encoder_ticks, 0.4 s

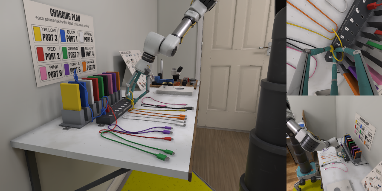R joints 57 56 -109 104 25 -43 85, 545 -263 41, 40 5 -91, 92 -3 40, 12, tips 0 -21 201, 9 5 200, -5 4 200. Torso joints 520. Base. Camera 214 562 286, 30 -92 -25, -95 -30 -2
2702,2680,806,3226,2330,1558,3014,12,0,-21,201,9,5,200,-5,4,200,520,0,0,2048

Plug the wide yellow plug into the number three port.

2703,2678,806,3223,2331,1560,3012,0,0,-16,200,2,1,200,1,0,200,520,0,0,2048
